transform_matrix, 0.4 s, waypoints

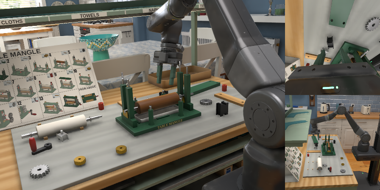R 644 -97 881, -13 27 -95, -90 -43 0, 48. Base. Camera -240 480 1184, 84 -44 -32, -49 -87 -7
matrix: 0.407 -0.904 -0.131 0.644 -0.863 -0.428 0.269 -0.097 -0.299 0.004 -0.954 0.881; gripper: 0.048
base: 0.000 0.000 0.000

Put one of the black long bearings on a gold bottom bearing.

matrix: 0.427 -0.893 -0.145 0.651 -0.846 -0.451 0.284 -0.101 -0.319 0.002 -0.948 0.869; gripper: 0.046
